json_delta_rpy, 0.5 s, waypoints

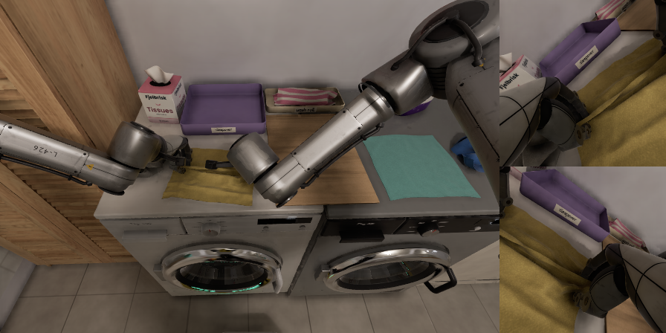R 559 -4 14, 2 0 -100, 99 -15 2, 10, tips 17 41 132, 24 66 134, 7 69 134, -11 68 132. L 592 195 14, 3 0 -100, -98 17 -3, 10, tips 18 -44 130, 24 -67 133, 6 -72 134, -11 -71 131. Base. Head 0 49. Camera 133 1 549, 66 0 -75, 0 -100 0

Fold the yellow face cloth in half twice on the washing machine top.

{"right": {"position": {"x": -0.5, "y": -0.2, "z": -3.2}, "rotation": {"roll": -0.1, "pitch": 0.3, "yaw": 0.0}, "grip": 0.18, "thumb": {"thumb_x": -1.2, "thumb_y": -7.2, "thumb_z": 2.4}, "index": {"index_x": 0.2, "index_y": 2.7, "index_z": 1.4}, "middle": {"middle_x": 0.0, "middle_y": 0.4, "middle_z": 0.9}, "ring": {"ring_x": 0.0, "ring_y": -3.7, "ring_z": 0.0}}, "left": {"position": {"x": 0.0, "y": 0.4, "z": -2.1}, "rotation": {"roll": 0.0, "pitch": 0.2, "yaw": 0.0}, "grip": 0.21, "thumb": {"thumb_x": -1.8, "thumb_y": 9.8, "thumb_z": 3.9}, "index": {"index_x": 1.2, "index_y": -4.2, "index_z": 1.4}, "middle": {"middle_x": 0.0, "middle_y": -1.1, "middle_z": 1.1}, "ring": {"ring_x": 0.0, "ring_y": 2.0, "ring_z": 0.0}}, "base": {"forward": 0.0, "left": -0.1, "turn_left": 0.0}}
